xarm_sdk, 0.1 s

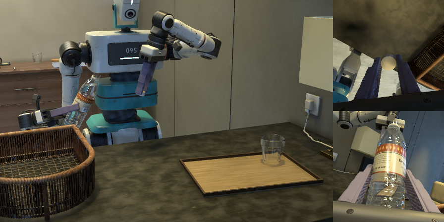R 333 -254 175, 57 76 31, 75 -64 18, 63. L 460 -54 246, -11 -29 -95, 74 -66 12, 30. Camera 1841 -484 565, -90 34 -26, 36 93 0
right.set_servo_cartesian([333.1, -254.0, 175.2, 29.8, -69.0, -158.4])
right.set_gripper_position(421)
left.set_servo_cartesian([459.6, -54.4, 245.8, 173.1, 16.6, 46.0])
left.set_gripper_position(197)

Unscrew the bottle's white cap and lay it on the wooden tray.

right.set_servo_cartesian([338.2, -251.1, 178.0, 23.6, -69.0, -151.5])
right.set_gripper_position(356)
left.set_servo_cartesian([494.8, -17.9, 215.1, 171.9, 10.9, 36.2])
left.set_gripper_position(0)
